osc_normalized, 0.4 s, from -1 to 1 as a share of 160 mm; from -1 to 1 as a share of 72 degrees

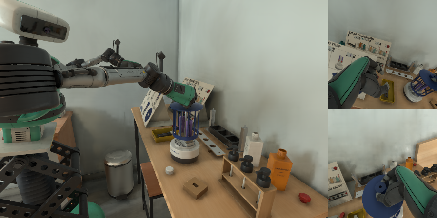R 582 -268 261, 49 57 -66, 76 -66 0, 15, tips 14 26 124, 15 67 125, 7 45 63, -10 43 56, -22 42 51. L 507 54 325, 21 -74 -64, -96 -27 0, 17, tips 15 -25 124, 16 -69 125, 7 -43 74, -10 -40 66, -22 -39 60. Camera 211 -812 442, 42 85 -31, 90 -44 0

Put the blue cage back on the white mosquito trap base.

[-0.003, 0.002, -0.062, 0.000, 0.000, 0.000, 0.99, 0.000, 0.000, 0.000, 0.000, 0.000, 0.000, 0.000, 0.000, 0.000, 0.000, 0.000, 0.000, 0.000, 0.000, 0.000, 0.000, 0.000, 0.000, 0.000, 0.000, 0.000, 0.65, 0.000, 0.000, 0.000, 0.000, 0.000, 0.000, 0.000, 0.000, 0.000, 0.000, 0.000, 0.000, 0.000, 0.000, 0.000]
